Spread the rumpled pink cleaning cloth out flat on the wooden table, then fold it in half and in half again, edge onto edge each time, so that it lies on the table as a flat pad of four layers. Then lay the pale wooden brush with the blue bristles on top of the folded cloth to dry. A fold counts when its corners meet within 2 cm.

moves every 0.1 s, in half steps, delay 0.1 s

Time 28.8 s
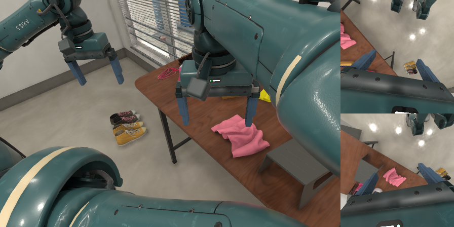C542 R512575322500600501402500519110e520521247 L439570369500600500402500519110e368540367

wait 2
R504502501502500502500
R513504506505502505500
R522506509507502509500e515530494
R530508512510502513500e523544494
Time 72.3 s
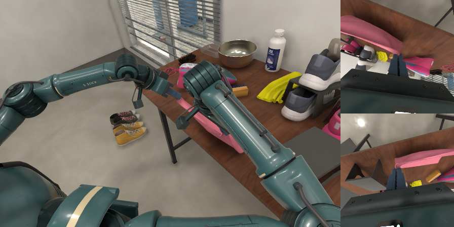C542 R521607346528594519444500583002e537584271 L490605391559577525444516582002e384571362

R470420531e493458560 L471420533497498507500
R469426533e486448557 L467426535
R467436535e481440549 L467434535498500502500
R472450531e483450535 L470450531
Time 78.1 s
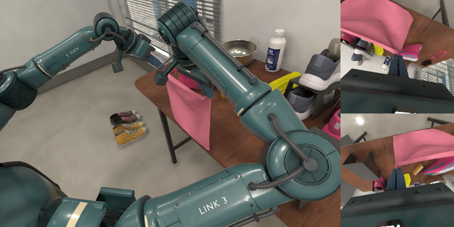C542 R514585359527594521439500579002e533566289 L480584403555580524441517579002e384561359

R530518526502484500500 L507516505495492497500
R530522526500488500500 L514520512499494494500
R535530533500492498500 L524530527504496487500
R538538539 L536538535509498480500
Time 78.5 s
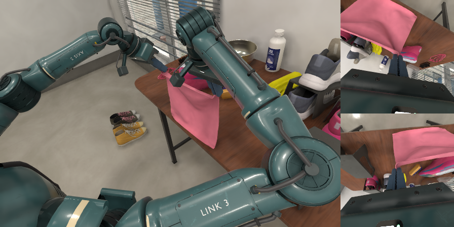C542 R521590365525594524431500572002e534569288 L482588404557579525437521575002e385563359

R541544540 L539544541510500476500
R541544540 L538546539512500474500
R541544540 L538546537514500472500
R539544541 L536546535514500472500
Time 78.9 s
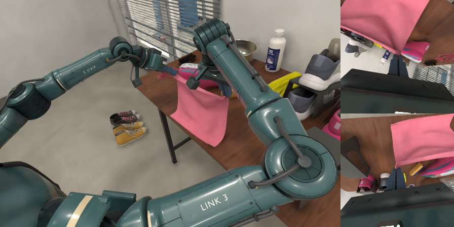C542 R530599373525594524430501572002e534572291 L490597413569565531441526576002e386572361

R536546539502500502500 L533546533515500469500
R534546535 L531546528515500467500
R529550530500500500500 L524550523514500470500
R524552525 L517552518512500474500
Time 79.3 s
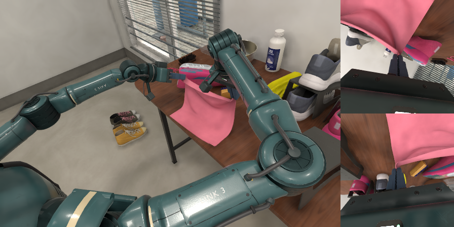C542 R537609381524594524430500572002e533574294 L497607419582544537447530579002e386585363

R515548516 L510550511507500483500
R507540507 L505540503505500491500
R500522500 L502522500
hold
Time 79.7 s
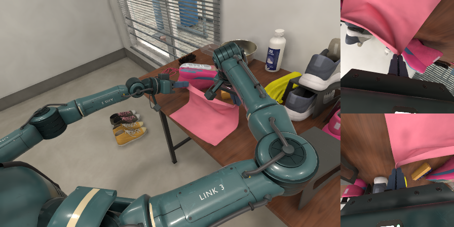C542 R540619384525594524430500572002e533577296 L499617421586533539451532581002e387595362

hold
hold
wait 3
R491508491500502500500 L493510495497502507500
R481520483500504500500 L486520490496504515500
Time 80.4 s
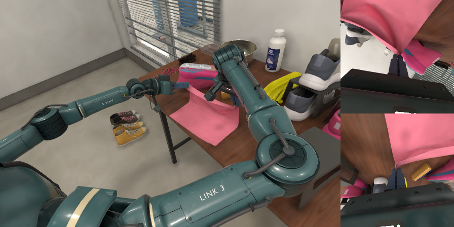C542 R540619384525594524430500572002e533577296 L499617421586533539451532581002e387596362

R472530474500506500500 L481528485495504523500
R465534469500508500500 L479534481494504529500
R462536465500508502500 L477536481492504530500
R462536465498508502500 L475536480492504530500
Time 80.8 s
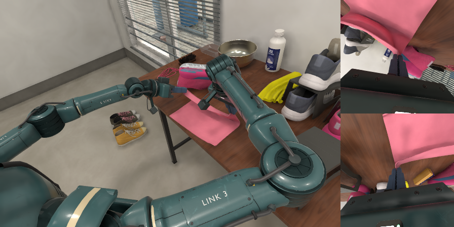C542 R534624379526594523433500575002e535580292 L496623418581547536448526581002e385593363

R465536469e504506485 L474536478488502530500
R465536473500502500500e503500483 L470536474487500532500
R470536474e503502483 L470536474487500532500
R472532474e502512490 L472534476488500530500
